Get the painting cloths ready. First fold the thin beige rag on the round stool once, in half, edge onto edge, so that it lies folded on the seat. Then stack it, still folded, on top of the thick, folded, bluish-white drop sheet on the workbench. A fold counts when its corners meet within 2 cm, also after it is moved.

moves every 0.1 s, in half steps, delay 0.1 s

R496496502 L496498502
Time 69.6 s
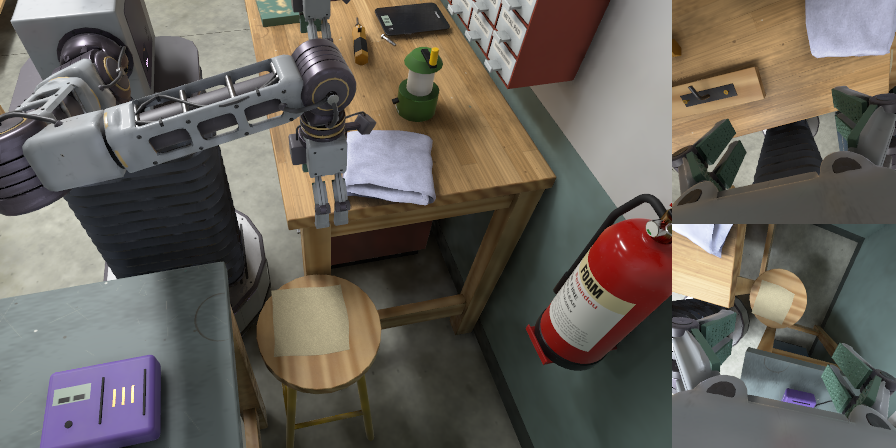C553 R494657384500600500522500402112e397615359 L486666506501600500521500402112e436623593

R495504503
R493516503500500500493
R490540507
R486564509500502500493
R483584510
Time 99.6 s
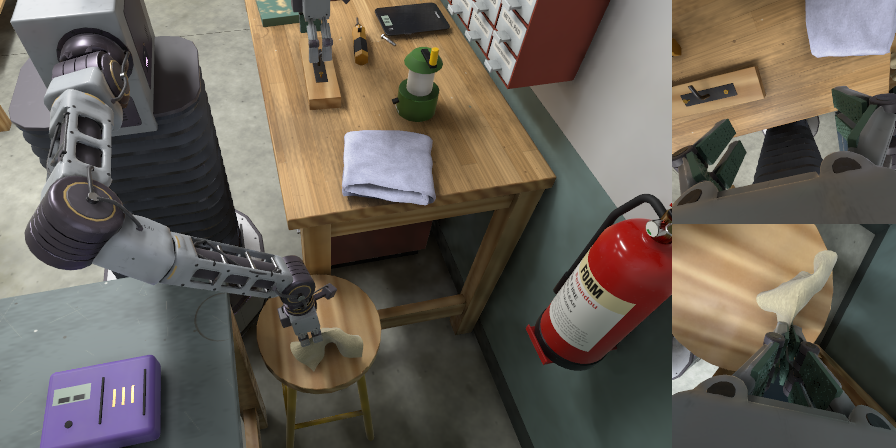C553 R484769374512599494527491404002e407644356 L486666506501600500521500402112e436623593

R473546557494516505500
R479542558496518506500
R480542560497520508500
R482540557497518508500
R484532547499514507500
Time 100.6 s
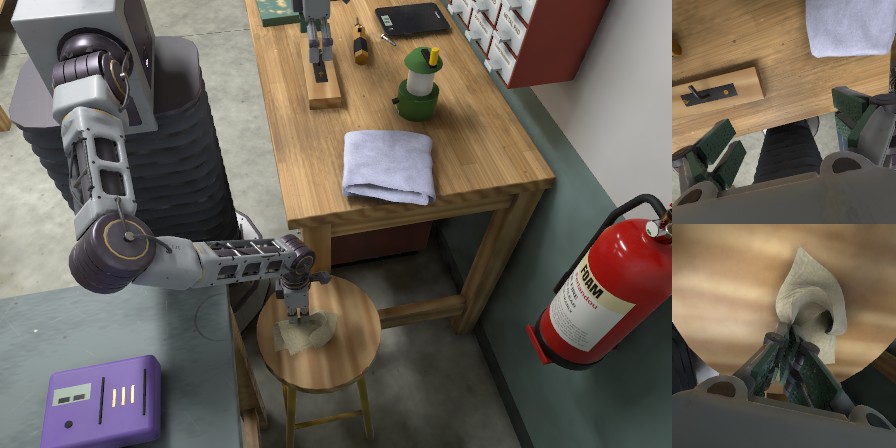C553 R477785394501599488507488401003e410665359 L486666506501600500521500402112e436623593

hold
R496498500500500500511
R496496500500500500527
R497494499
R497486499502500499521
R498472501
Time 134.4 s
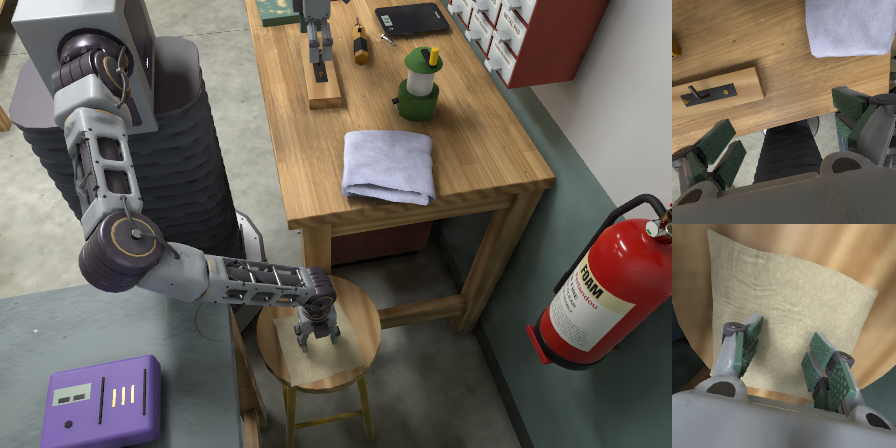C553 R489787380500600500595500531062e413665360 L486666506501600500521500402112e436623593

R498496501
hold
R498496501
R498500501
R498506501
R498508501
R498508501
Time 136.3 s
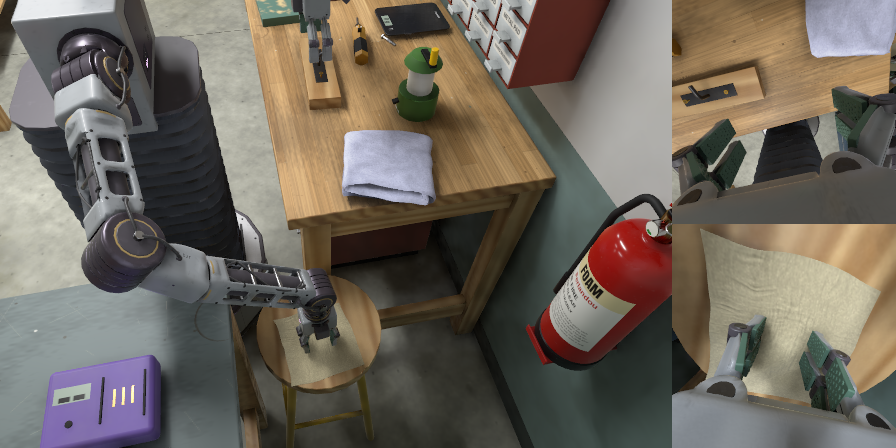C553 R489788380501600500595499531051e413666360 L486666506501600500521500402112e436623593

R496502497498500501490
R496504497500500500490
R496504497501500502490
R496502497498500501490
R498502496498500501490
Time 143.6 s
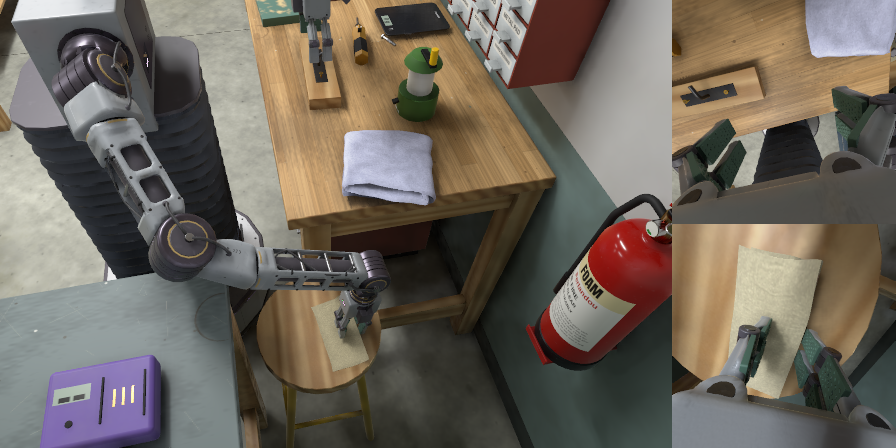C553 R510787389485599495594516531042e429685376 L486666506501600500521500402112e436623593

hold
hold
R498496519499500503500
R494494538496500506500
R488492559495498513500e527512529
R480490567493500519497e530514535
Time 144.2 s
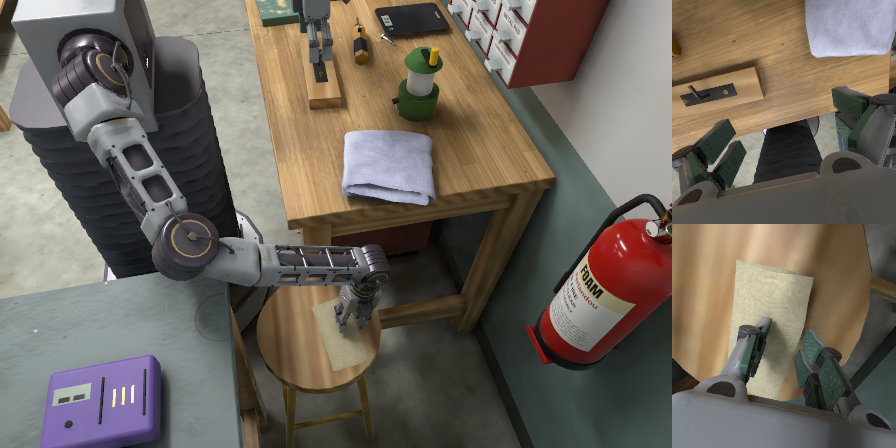C553 R508786397478597493592523531042e431687378 L486666506501600500521500402112e436623593

R478490566493500519500e530516537
R477492555494500516500
R479494530
R478496510499500503497
R482496486
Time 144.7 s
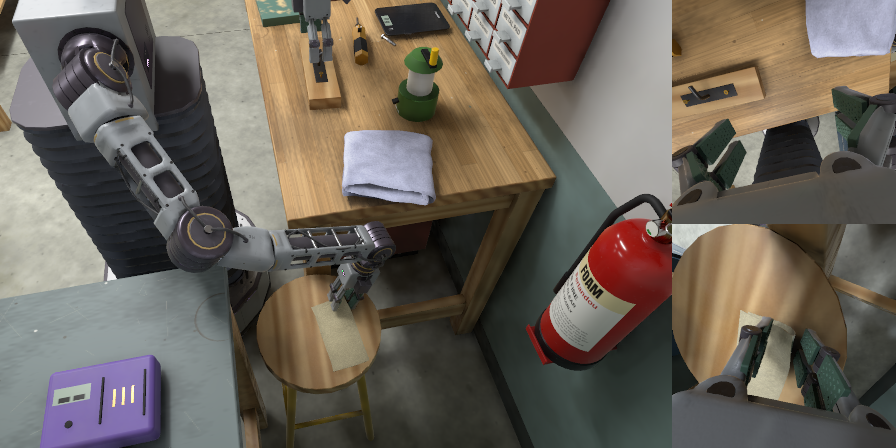C553 R503786406470595489590532530036e434689382 L486666506500600500521500402112e436623593

R495496476
R505496464
R511496457
R514496454
R514496458500500500500
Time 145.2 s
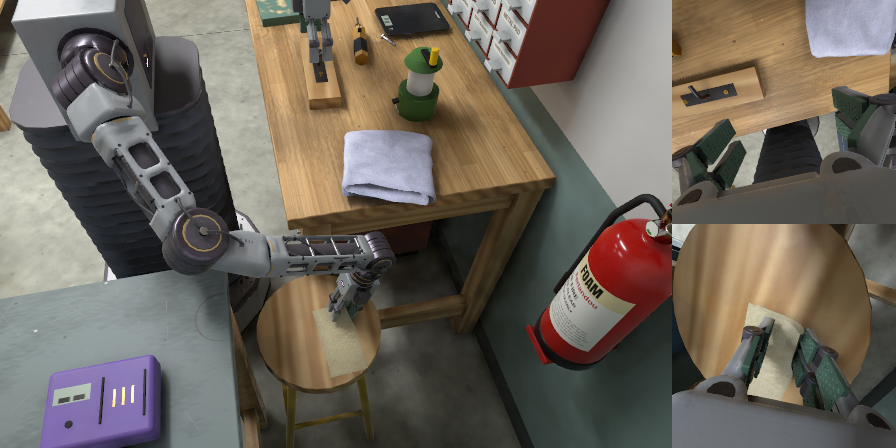C553 R505786397469595490590532530036e434688381 L486666506501600500521500402112e436623593

R507496472
hold
hold
hold
R501498502502502495488
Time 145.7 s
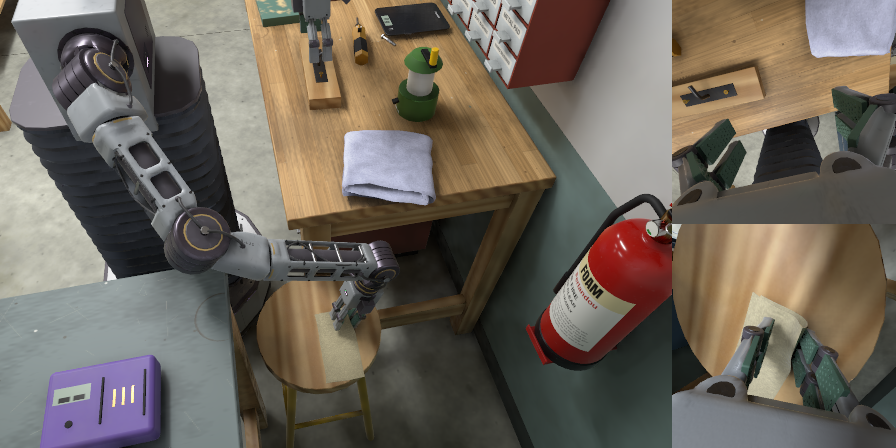C553 R506786393470595490590532530036e434687381 L486666506501600500521500402112e436623593

R504502503504506489476
R503502501504508485500
R503502501504508485482
R501500502504508485500
R501498502504506485500
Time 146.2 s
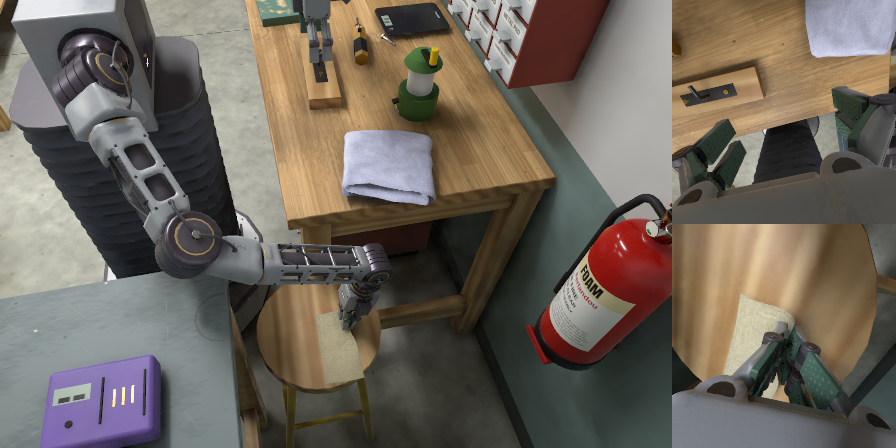C553 R507787394481598495595520524003e430686377 L486666506501600500521500402112e436623593

R498500501504504489500
R501500502502502495500
hold
hold
hold
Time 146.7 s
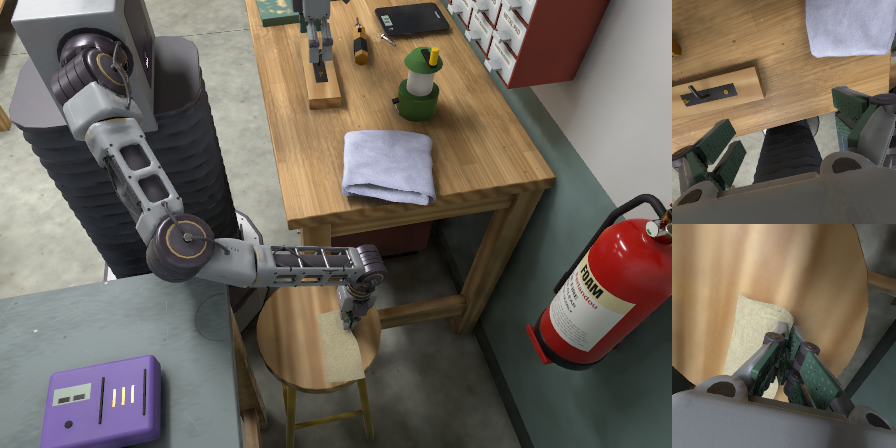C553 R508787394484599496596516523003e428685375 L486666506500600500521500402112e436623593

hold
R495488503 L491496513
R494474501 L487496528
R490458498 L482496546
R487444495 L476494558
R484428490499502503500 L473494561
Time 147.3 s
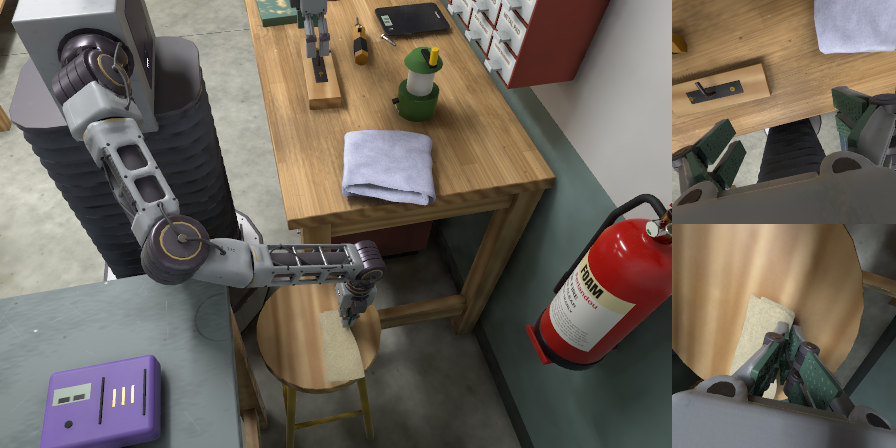C553 R506778393485599496596516523003e426681372 L483665516501600500521500402112e433624601

R483414483500506504500 L473494561
R483404483500506504500 L474496558e474502548
R483400483498506505500 L475496560e471500547
R487396491498512505500 L472494559
R491390495500518504500 L475494560
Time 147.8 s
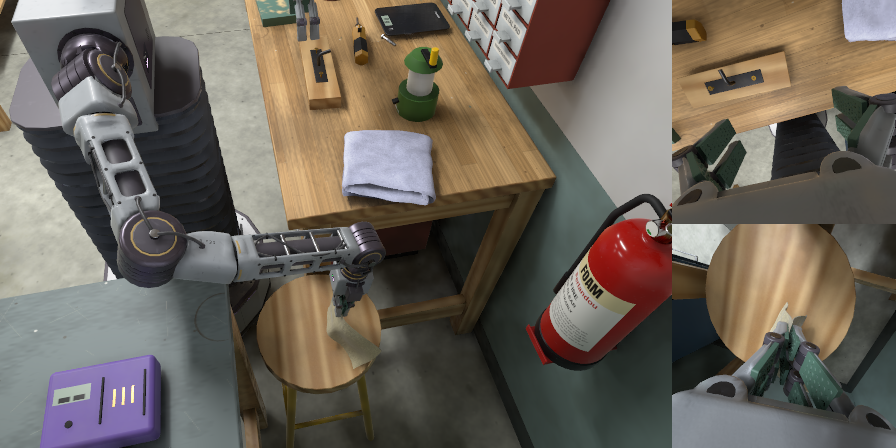C553 R503757389482598496597519517003e421669364 L477665529501600500521500402112e425625615

R496388502501522502500 L479494550
R503388505501522502500 L484496536
R503388507501524502500 L490498520
R503390507500524500500
R503388507500524500500
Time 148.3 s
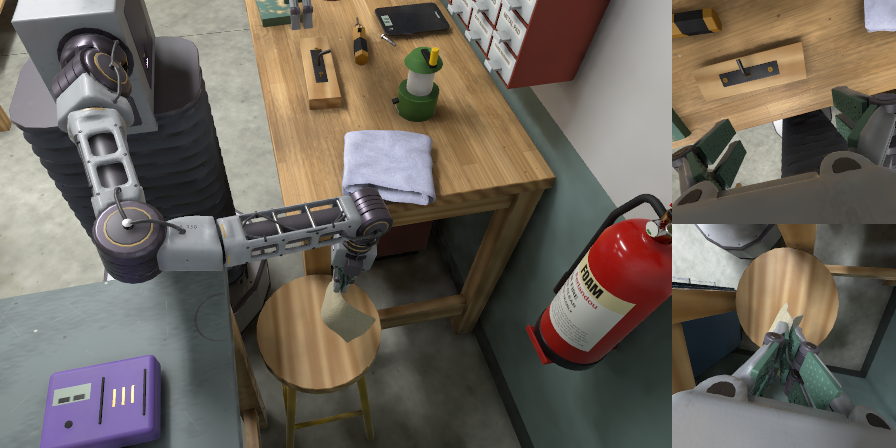C553 R503726391481598501598519496003e418659361 L474665537501600500521500402112e421626621

R503386507500524500500
R502386510501524502500e511488504
R503386512501524502500e516488506
R504390518500524500500e522496510
R504398527498524501500
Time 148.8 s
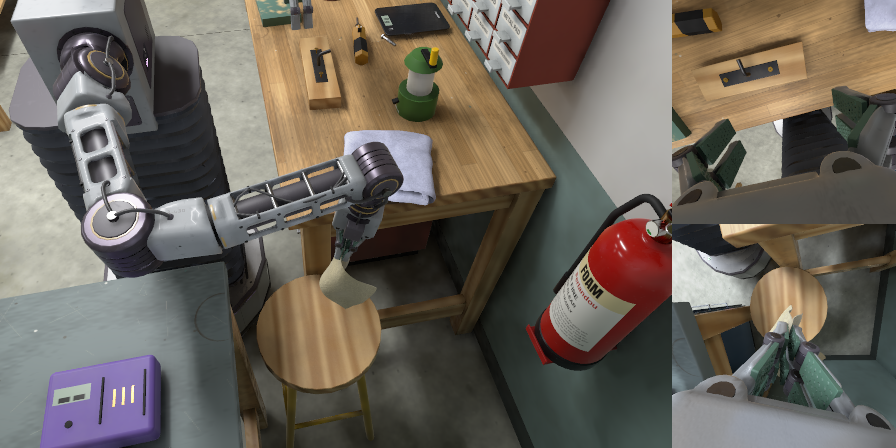C553 R505697393481598505595519475003e419655361 L474665537501600500521500402112e421626621

R505410535498524501500
R505428540500522500500
R505440540500520500500e533504518
R504446542500518500500e532488516
R505450544500518500500e532482516 L496496502
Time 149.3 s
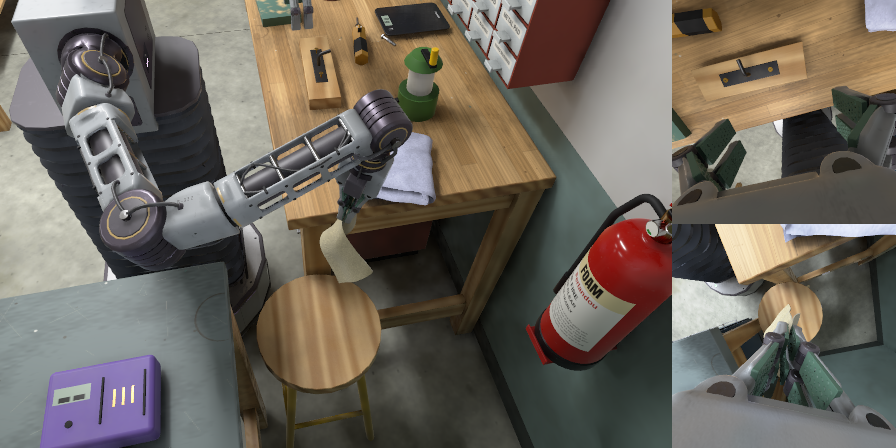C553 R506682402482598508589520459003e426655364 L474665537501600500521500402112e421626621

R506454546500518500500e526480514
R507454552500518500500e530478517
R509448566502522499500e537478522
R512446578502526499500e544478528
R514448591500530500500e553482537
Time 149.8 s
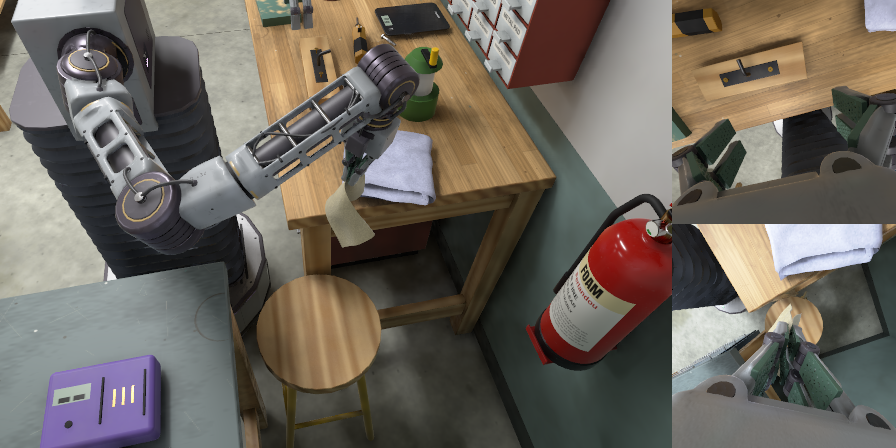C553 R509670417484598512580520443003e434648369 L474664537501600500521500402112e421626621

R513454600500530500500
R514466606503530501500e554488545 Le503500496
R515478608505528502500e546478542 Le503500496
R515486608504528500500e545480545
R515492608504528500500e548490550
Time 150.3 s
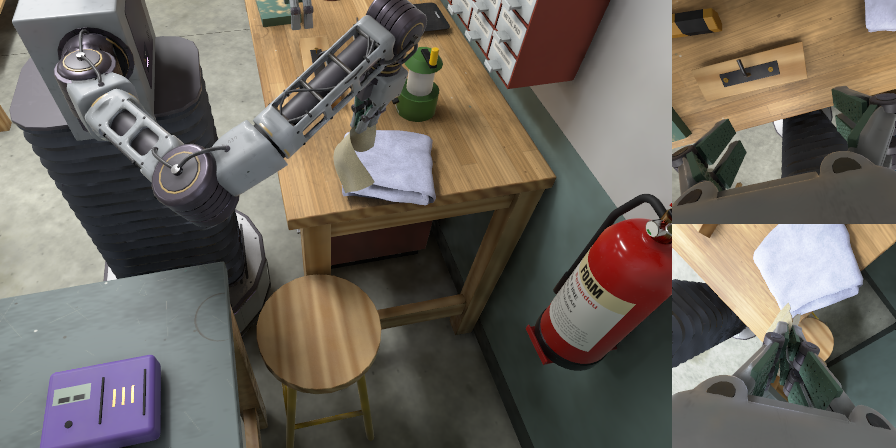C553 R514662444486598517562522425003e446644379 L474664537501600500521500402112e421626621

R514496610503526501500e549498557
R514498610504526503500e548500561
R516498610504526500500e548500564
R518494609504526500500e540496561
R515496608504526500500
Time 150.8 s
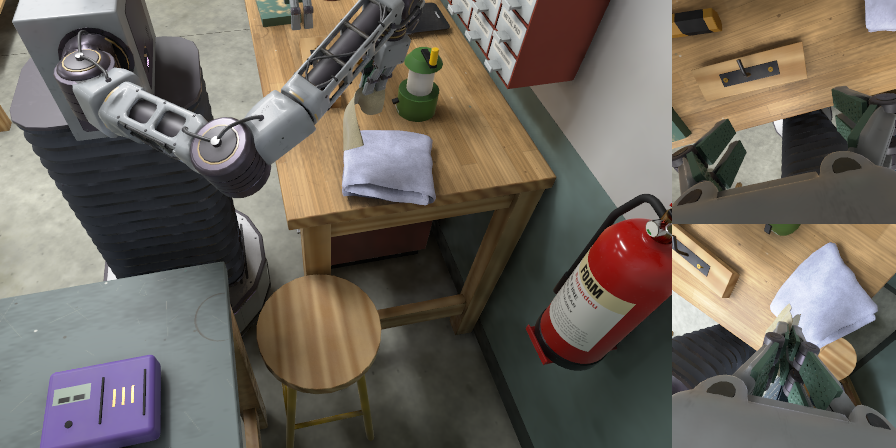C553 R519662472489597523542525413003e458643394 L475664537501600500521500402112e421625621

R512502607504526500500
R514514595504524498500
R515530584505520496500
R515544570506516495500
R512548554506512495500
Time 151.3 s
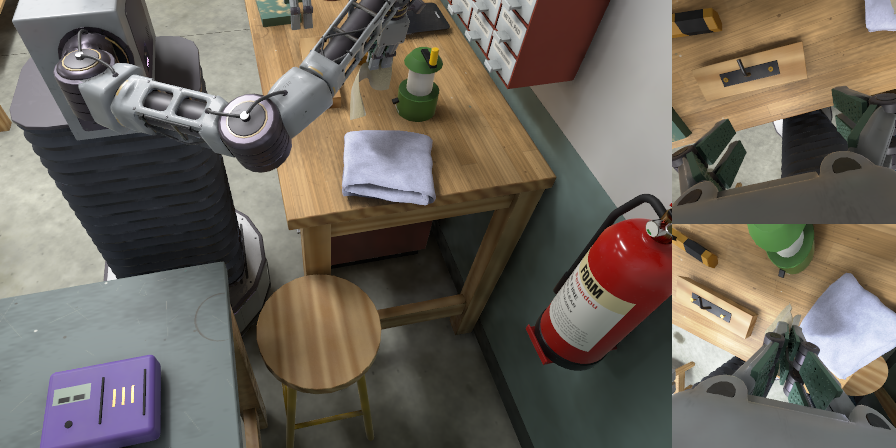C553 R524669497495596528524529407003e465645407 L474664537501600500521500402112e421626621

R509540538505508496500
R506526522503504496500e506506513
R501512511501502497500
hold
hold
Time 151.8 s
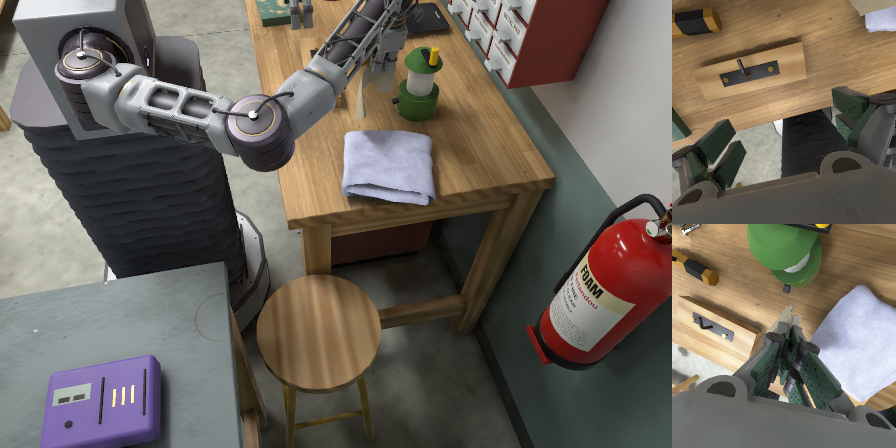C553 R525675502498595530522530407003e465647409 L474664537501600500521500402112e421625621

hold
hold
hold
L496496502
hold
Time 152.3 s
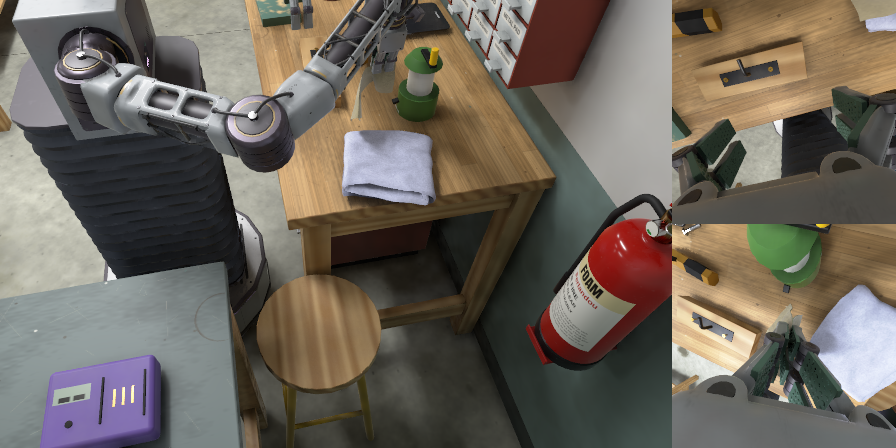C553 R525675502498595530522530407003e465647409 L474664537501600500521500402112e421626621

hold
L496496500
hold
hold
hold
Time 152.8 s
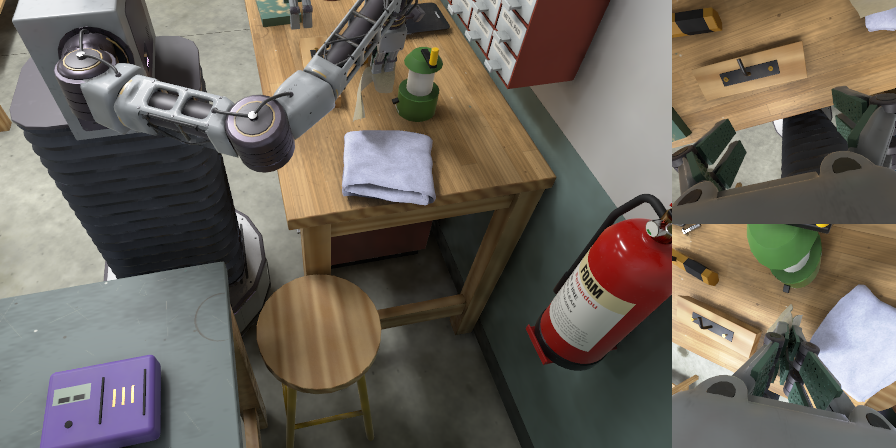C553 R525675501498595530522530407003e465647409 L474664537501600500521500402112e421625621

hold
hold
hold
hold
hold
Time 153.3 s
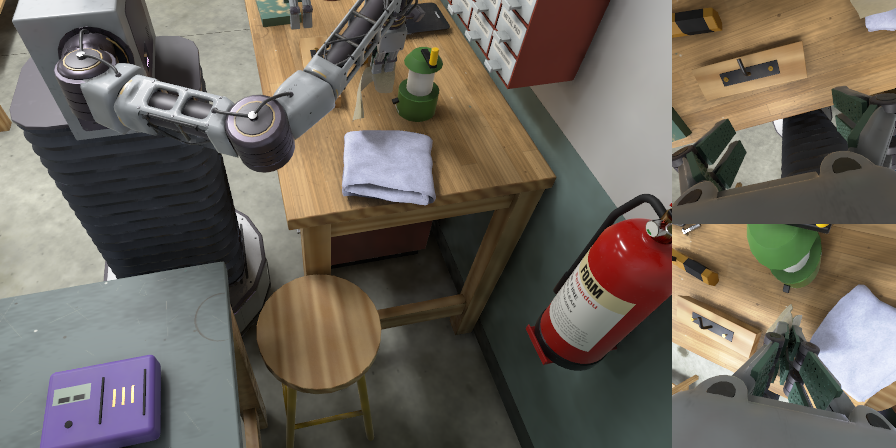C553 R525675501498595530522530407003e465647409 L474664537501600500521500402112e421625621

hold
hold
hold
hold
hold
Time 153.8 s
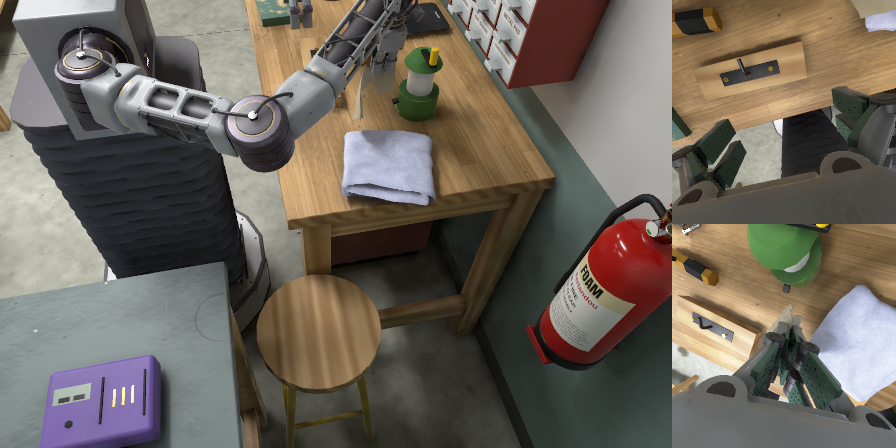C553 R525675501498595530522530407003e465647409 L474664537501600500521500402112e421625621

hold
R490502498503508501500
R482506495505516502500
R472514491509524505500
R464518488512530507500
R462526485516534506500
R467528480518534505500
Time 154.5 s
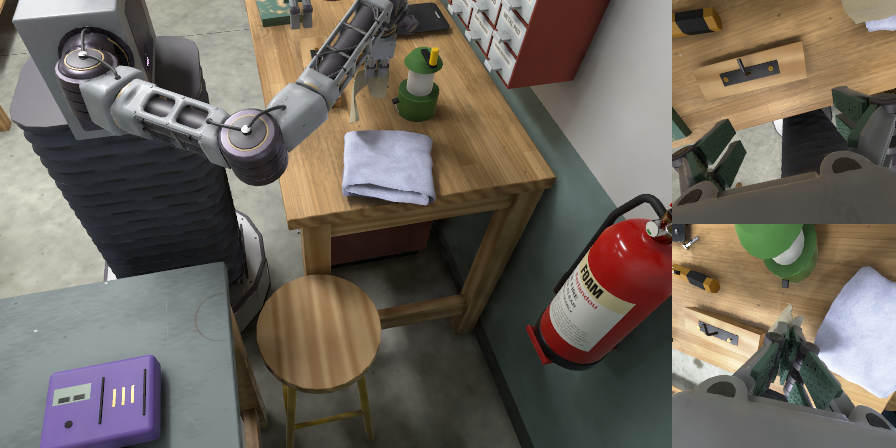C553 R519679499502592538500538408003e460651398 L474664537501600500521500402112e421625621

R472534478521532501500
R479536474523530498500
R484540470525530497500
R492538464523526498500
R502536457521518497500
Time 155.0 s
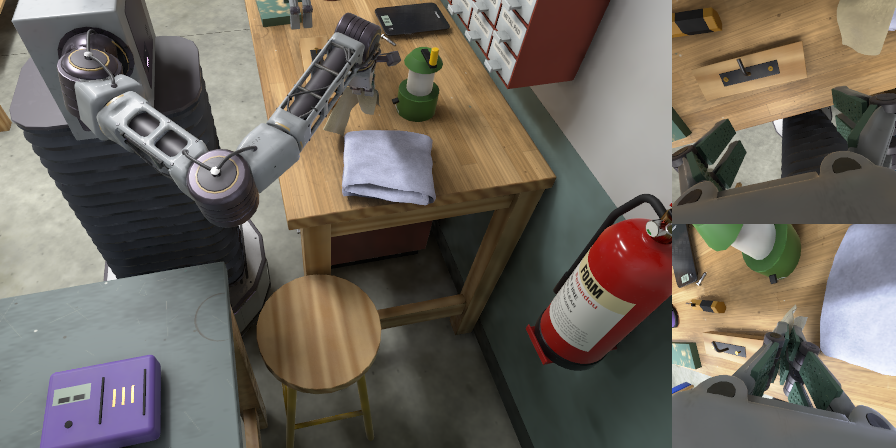C553 R514688493514584552478554419003e447658381 L474664537501600500521500402112e421625621

R514536449517512499500
R521536446515510500500
R526534446515508500500e467500471
R527528445512502497500
R532524445506496495500
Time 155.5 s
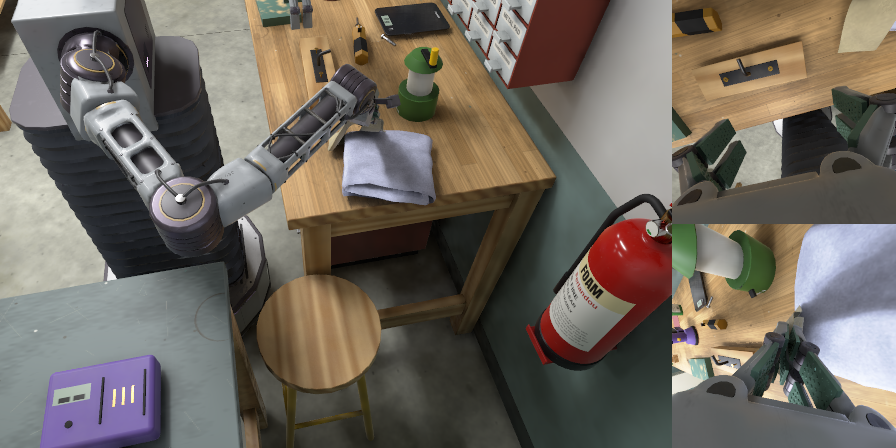C553 R519698479521575563471566430003e436659371 L474664537501600500521500402112e421626621

R535522446504494494500
R539522446504494494500
R539518446505494496500
R540518448503492496500
R542516452501488497500
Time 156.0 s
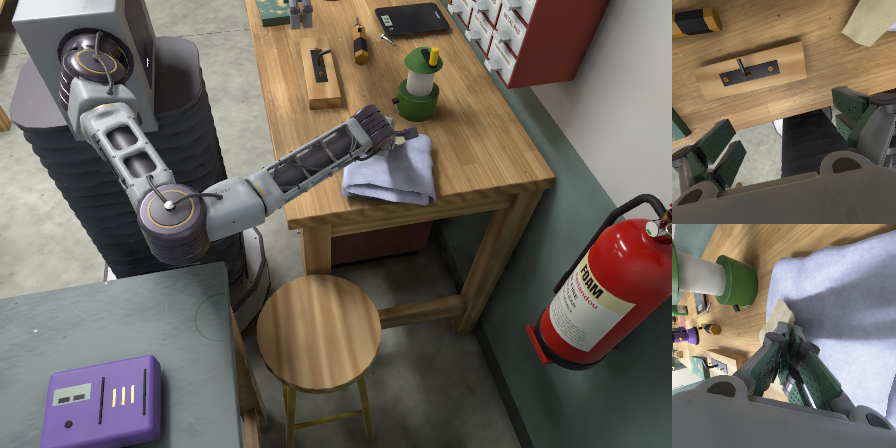C553 R530705463520571567479570432003e434661370 L474664537501600500521500402112e421626621

R546514452499486498500
R547512454500486500500
R546512456500486500500
R539510464499488498500
R526506475499492498500
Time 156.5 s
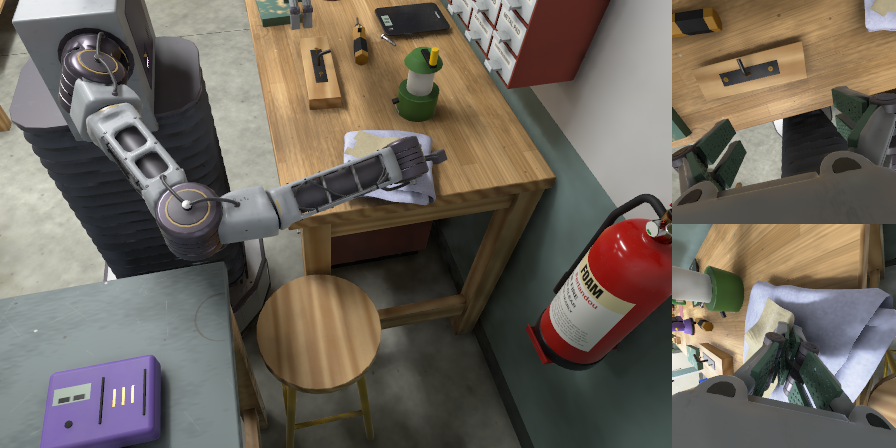C553 R542709452512571569487570430003e441665376 L474664537501600500521500402112e421626621

R510500489500496500500
R501496497
hold
hold
hold
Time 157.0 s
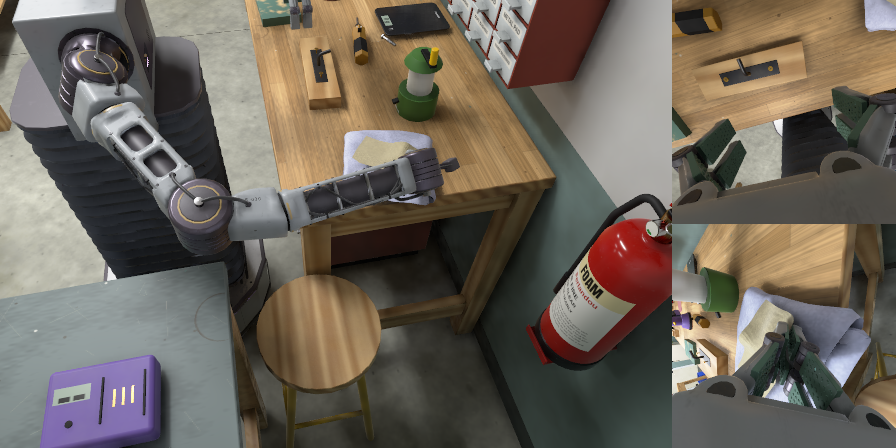C553 R544710450510571570489570430003e442666378 L474664537501600500521500402112e421626621

R497496499499506498500 L498498501500500500481
R496496497499514498500 L497498499500500500462
R494496496500518500500 L496498497
R494496496500520500500 L496496497500500500460
R496498495500522500500e483486483 L499496498500500500466
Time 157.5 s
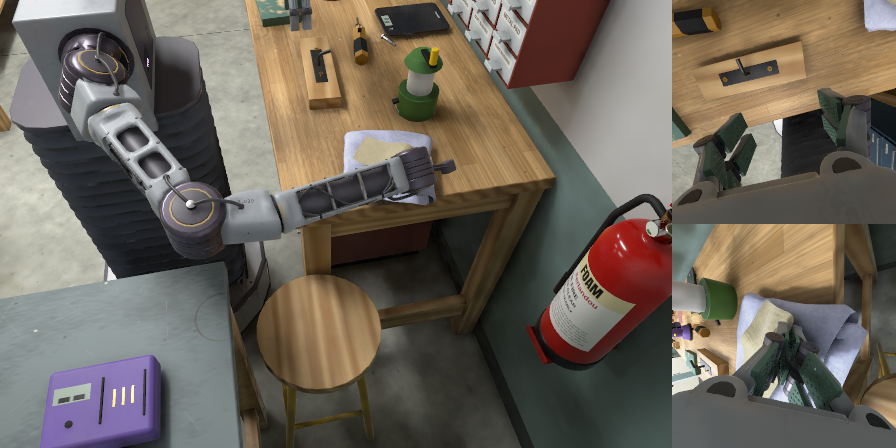C553 R544710449520571567480570432003e439664374 L474664536500600500522500402062e421626621

R496498495500522500500 L499498498500500500467
R496496495500520500500
R496498497500518500500 L497498499
R497496499
hold
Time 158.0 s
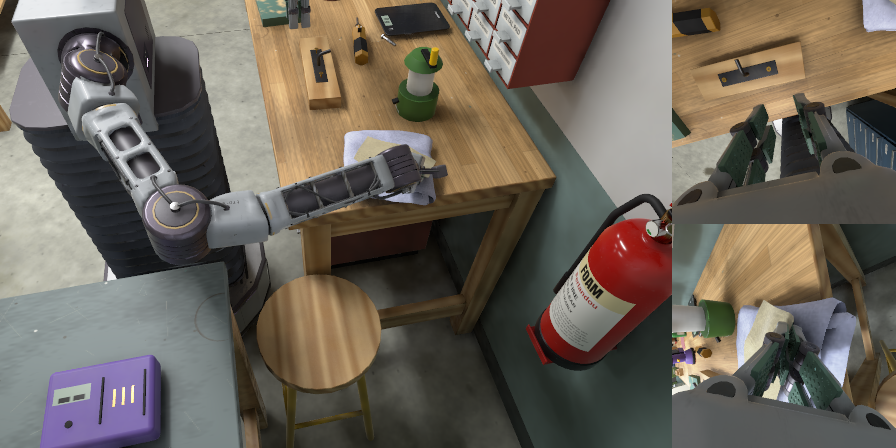C553 R544710448529571564471570435003e434662370 L474664536500600500522500402036e422625620

hold
hold
hold
hold
hold
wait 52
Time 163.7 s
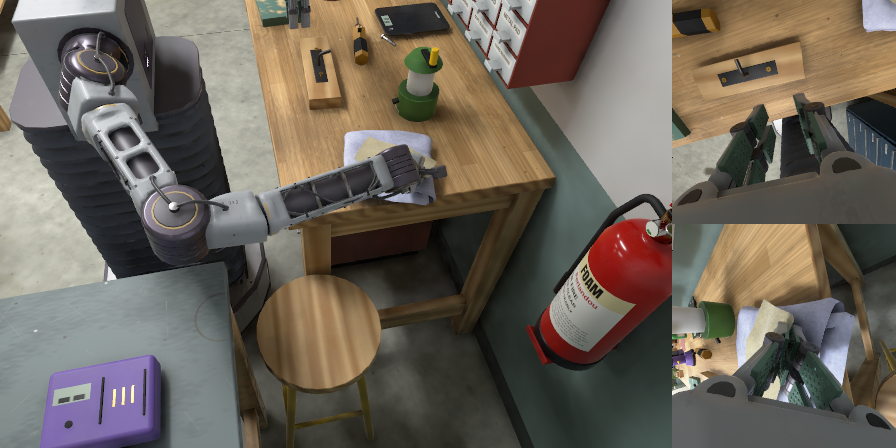C553 R544710447529571564471570435003e434662370 L474664536500600500521500402036e422625620

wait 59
R497494504500500500511
R498490505500502500524
R498488505
R496490500500500500521
R493492490
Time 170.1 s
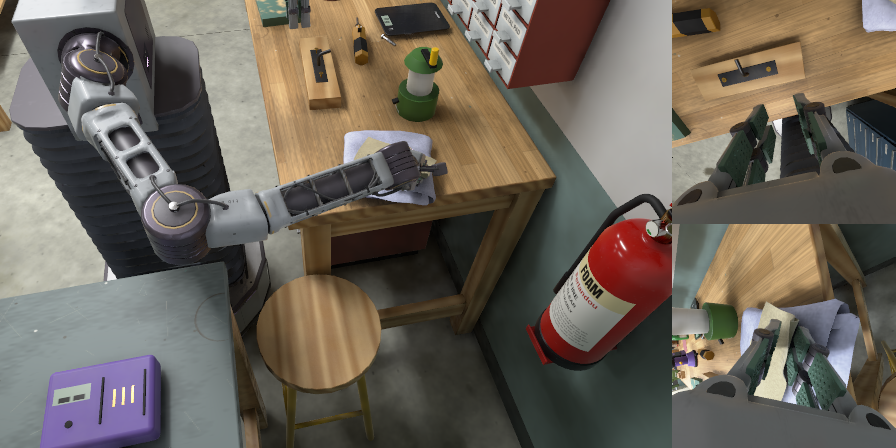C553 R544708448530571564470571436028e434661370 L474664536500600500522500402036e422625620

R489490481498500501507
R483482468
R480474461496500502515
R485454472487500506500
R491438491476500511519
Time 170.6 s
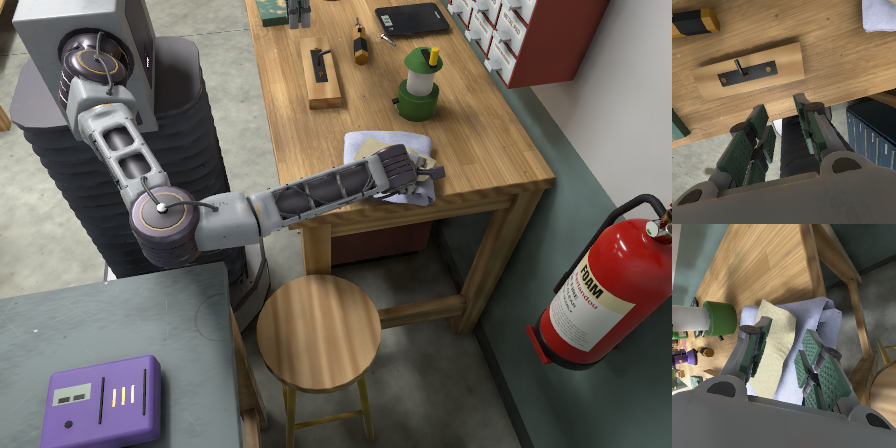C553 R540703440528574561469568433053e431658367 L474664535500600500522500402036e422625620

R498430510469500514500
R499430522466500516516
R501438539463500515500
R500444553463500515513
R499452560464500517500
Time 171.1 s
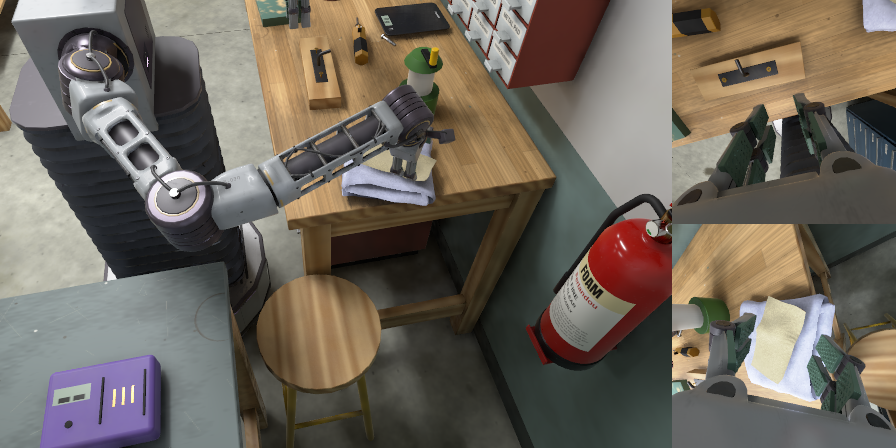C553 R541689446518590540463544418080e444654378 L474664536500600500522500402036e422625620

R499452564466500516512
R498456563467500513500e570466589
R498458558468500513506e560464587
R499468545476500509500e546468575
R497482528485500505500
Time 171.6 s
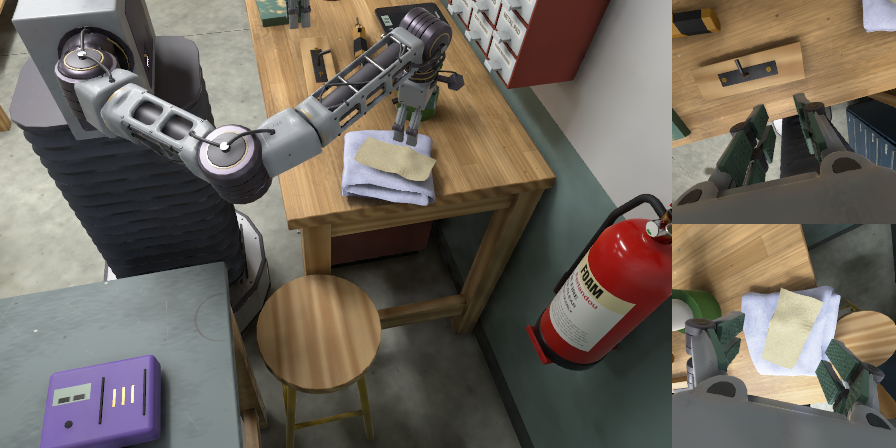C553 R541678461504599511458511410100e460646397 L474664536500600500522500402036e422625620

R497488512492500502500 L497496499
hold
hold
hold
hold
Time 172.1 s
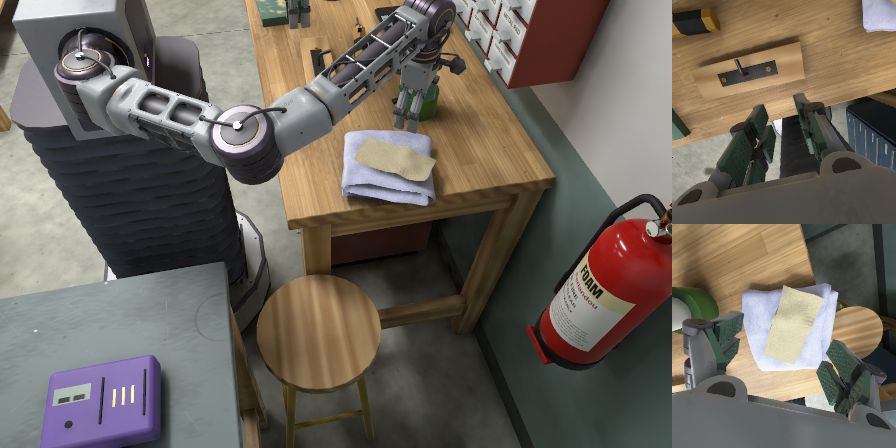C553 R541677463504600507458508409100e461645400 L474664535500600500522500402036e422625620

hold
R497496504
hold
hold
R496498502
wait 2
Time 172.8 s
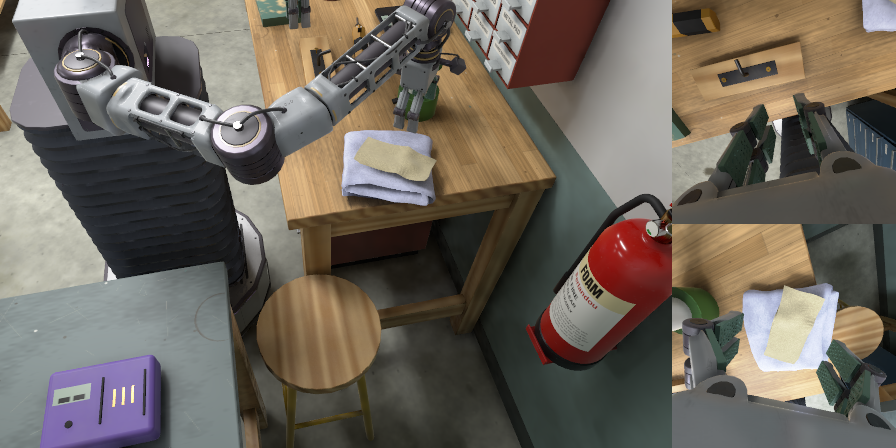C553 R541677463504600507458508409100e461645400 L474664536500600500522500402036e422625620

R496496502
hold
hold
hold
hold
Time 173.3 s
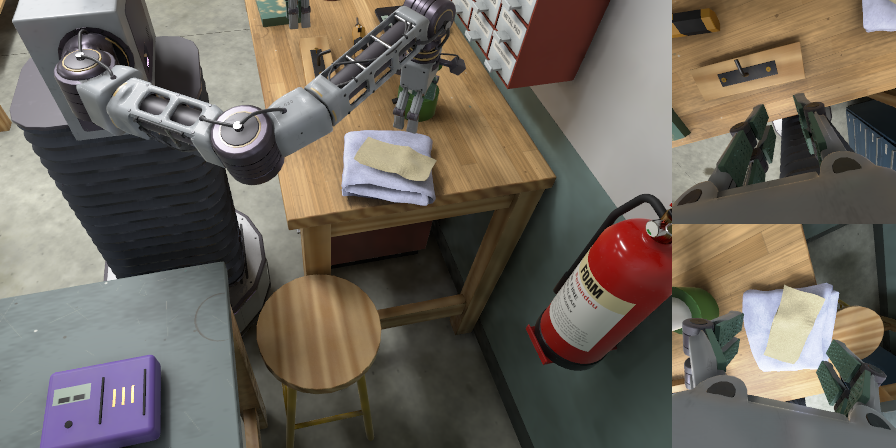C553 R541677463504600507458508409100e461645400 L474664536500600500521500402036e422625620

hold
hold
hold
hold
hold
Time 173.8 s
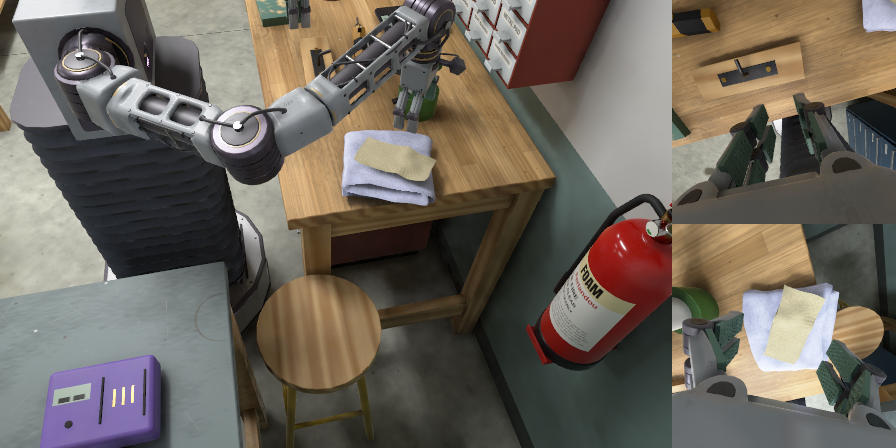C553 R541677463504600507458508409100e461645400 L474664536500600500521500402036e422625620

done
